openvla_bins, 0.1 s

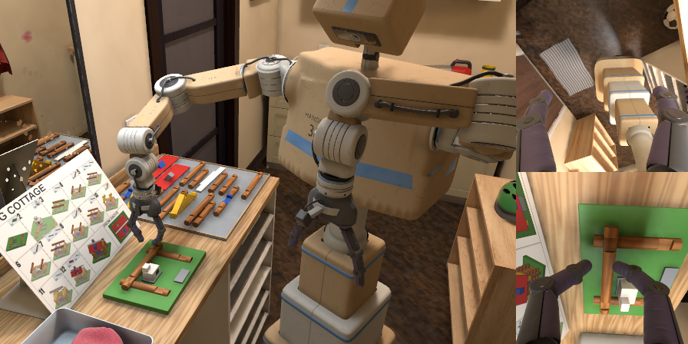R -320 195 1226, -5 90 44, 96 17 -23, 26, tips 0 -21 146, 0 21 146. L 122 158 773, -3 88 48, -72 -35 60, 126, tips 0 75 146, 0 -74 147. Base. Camera 841, 3 -88 -48

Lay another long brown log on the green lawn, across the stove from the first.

128 117 145 128 128 128 52 128 128 128 128 128 128 128 128 128 128 128 128 255 128 128 128 128 128 128 128 128 128
